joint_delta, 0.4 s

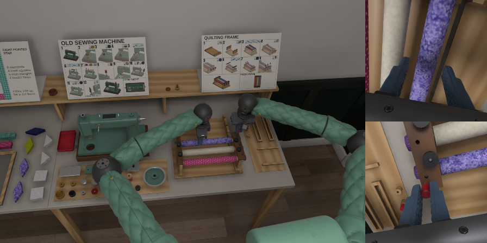R joints 88 38 -91 98 -92 88 -119, 810 -130 176, 0 0 -100, 0 100 0, 13. L joints 78 33 -81 97 -100 93 153, 804 75 134, 0 -1 -100, 100 0 0, 49. Torso joints 632. Base. Camera -58 310 1391, 61 -10 -78, -11 -99 4

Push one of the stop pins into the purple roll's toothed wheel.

R500500500500500500500495 L496500499499497496498497 B500500500
